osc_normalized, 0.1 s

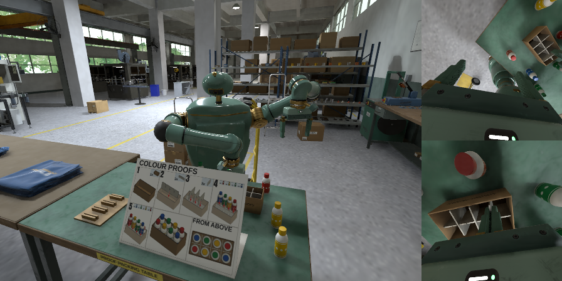R 498 -30 929, 0 0 -100, -49 -87 0, 2. L 447 274 1147, 0 0 -100, 0 -100 0, 110. Base. Camera 1319 -252 1432, -94 16 -31, 17 99 -1

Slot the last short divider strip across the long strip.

[0.001, 0.000, -0.016, 0.000, 0.000, 0.000, 0.93, 0.000, 0.000, 0.000, 0.000, 0.000, 0.000, -1.00, 0.000, 0.000, 0.000]
